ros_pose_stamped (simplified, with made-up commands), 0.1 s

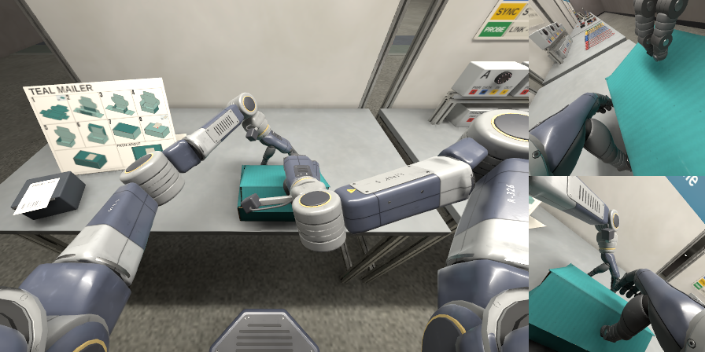R 435 -65 1009, 41 -1 -91, 91 -1 41, 68, tips 15 0 124, 21 83 125, 4 83 125, -13 82 121, -27 84 109. L 571 -51 911, -21 -1 -98, -4 100 0, 96, tips 15 12 123, 21 -105 124, 4 -107 126, -13 -107 122, -28 -104 102. Base. Head 0 49. Camera 112 0 1399, 66 0 -75, 0 -100 0
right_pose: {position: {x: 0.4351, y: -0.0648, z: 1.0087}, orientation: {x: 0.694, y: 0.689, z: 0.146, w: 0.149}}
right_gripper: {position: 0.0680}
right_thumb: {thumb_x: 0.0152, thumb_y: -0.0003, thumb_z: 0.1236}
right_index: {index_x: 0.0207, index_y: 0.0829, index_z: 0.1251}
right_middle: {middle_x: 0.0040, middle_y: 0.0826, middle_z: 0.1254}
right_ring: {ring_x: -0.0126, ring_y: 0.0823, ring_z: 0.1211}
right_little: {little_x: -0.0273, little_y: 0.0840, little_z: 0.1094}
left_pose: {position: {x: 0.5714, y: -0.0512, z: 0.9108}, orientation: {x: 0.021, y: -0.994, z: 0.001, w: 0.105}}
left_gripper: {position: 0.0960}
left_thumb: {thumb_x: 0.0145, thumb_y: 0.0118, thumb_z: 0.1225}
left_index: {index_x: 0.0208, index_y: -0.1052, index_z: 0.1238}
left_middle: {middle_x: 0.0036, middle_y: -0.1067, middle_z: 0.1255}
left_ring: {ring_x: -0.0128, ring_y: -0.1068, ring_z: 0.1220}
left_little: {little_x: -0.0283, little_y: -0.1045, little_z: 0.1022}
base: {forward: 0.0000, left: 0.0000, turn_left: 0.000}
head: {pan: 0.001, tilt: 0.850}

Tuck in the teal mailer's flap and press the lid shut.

right_pose: {position: {x: 0.4393, y: -0.0653, z: 1.0058}, orientation: {x: 0.689, y: 0.682, z: 0.171, w: 0.173}}
right_gripper: {position: 0.0482}
right_thumb: {thumb_x: 0.0154, thumb_y: 0.0108, thumb_z: 0.1247}
right_index: {index_x: 0.0207, index_y: 0.0798, index_z: 0.1255}
right_middle: {middle_x: 0.0040, middle_y: 0.0809, middle_z: 0.1249}
right_ring: {ring_x: -0.0126, ring_y: 0.0787, ring_z: 0.1211}
right_little: {little_x: -0.0273, little_y: 0.0811, little_z: 0.1094}
left_pose: {position: {x: 0.5708, y: -0.0515, z: 0.9104}, orientation: {x: 0.020, y: -0.994, z: 0.001, w: 0.106}}
left_gripper: {position: 0.0957}
left_thumb: {thumb_x: 0.0176, thumb_y: 0.0079, thumb_z: 0.1234}
left_index: {index_x: 0.0218, index_y: -0.0986, index_z: 0.1258}
left_middle: {middle_x: 0.0036, middle_y: -0.1068, middle_z: 0.1255}
left_ring: {ring_x: -0.0127, ring_y: -0.1063, ring_z: 0.1221}
left_little: {little_x: -0.0280, little_y: -0.1039, little_z: 0.1023}
base: {forward: 0.0001, left: 0.0000, turn_left: 0.000}
head: {pan: -0.001, tilt: 0.850}
